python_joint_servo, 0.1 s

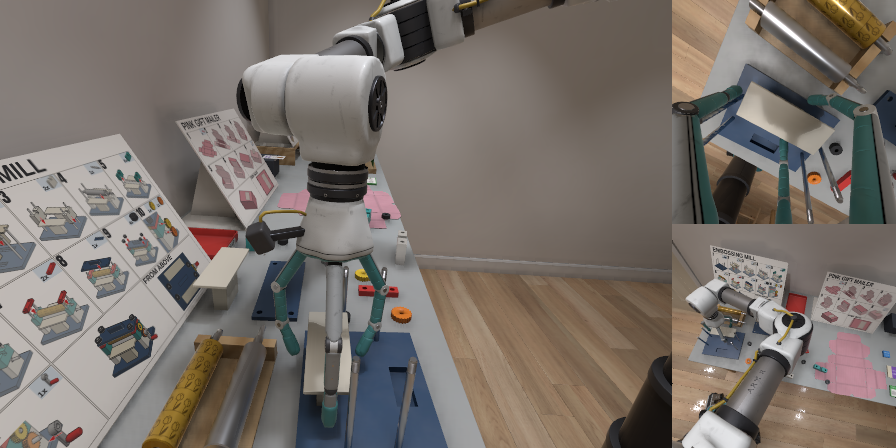R joints 66 45 -87 88 -106 72 -26, 516 -167 58, 2 6 -100, -32 -94 -7, 101, tips 0 -76 199, 41 23 200, -41 23 199. Torso joints 461. Base. Camera 633 127 364, -34 -86 -38, -93 35 5
arm.servo_j([1.149, 0.778, -1.524, 1.542, -1.852, 1.253, -0.451])
arm.gripper.move(0.101)
arm.move_thumb(0.000, -0.076, 0.199)
arm.move_index(0.041, 0.023, 0.200)
arm.move_middle(-0.041, 0.023, 0.199)
torso.move(0.461)
base.move(0.000, 0.000, 0.000)

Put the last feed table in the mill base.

arm.servo_j([1.218, 0.815, -1.492, 1.610, -1.804, 1.340, -0.438])
arm.move_thumb(0.000, -0.076, 0.200)
arm.move_index(0.042, 0.023, 0.200)
arm.move_middle(-0.042, 0.023, 0.200)
